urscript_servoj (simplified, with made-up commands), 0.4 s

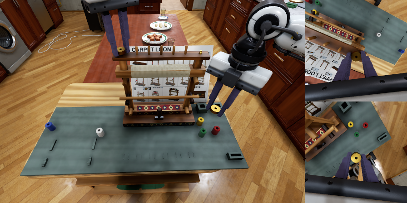R joints 84 48 -74 107 -87 100 -77, 431 -202 254, -4 5 -100, -69 -72 -1, 29. L joints 107 11 -87 51 -81 105 -104, 573 101 380, 0 0 -100, -56 83 0, 29. Torso joints 406. Base. Head 0 49. Camera 148 0 612, 66 0 -75, 0 -100 0
right: servoj([1.4632, 0.8301, -1.2990, 1.8742, -1.5260, 1.7518, -1.3359])
right: rq_move(197)
left: servoj([1.8611, 0.1903, -1.5229, 0.8964, -1.4082, 1.8282, -1.8123])
left: rq_move(197)
set_torso([0.406])
set_base([0.000, 0.000, 0.0000])
set_head([-0.0011, 0.8508])

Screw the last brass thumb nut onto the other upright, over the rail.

right: servoj([1.7152, 0.6884, -1.4069, 1.6357, -1.3921, 1.7979, -1.1068])
right: rq_move(206)
left: servoj([1.8463, 0.1881, -1.4943, 0.8985, -1.4364, 1.8388, -2.6741])
left: rq_move(206)
set_torso([0.407])
set_base([0.000, 0.000, 0.0001])
